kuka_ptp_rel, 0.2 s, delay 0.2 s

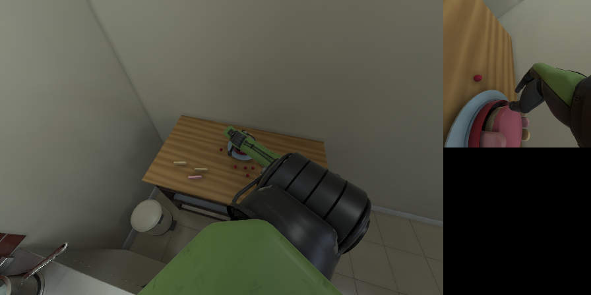R joints -6 37 89 -43 12, 468 -484 994, 8 -50 -86, 99 -4 11, 14, tips 15 26 125, 15 67 126, 6 43 74, -10 40 66. Torso joints 944. Base. Camera 103 -50 1689, 42 -39 -82, -68 -73 0

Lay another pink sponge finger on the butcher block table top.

PTP_REL {A1 0.04, A2 0.25, A3 -0.31, A4 0.17, A5 -0.75}
GRIP(14.1)
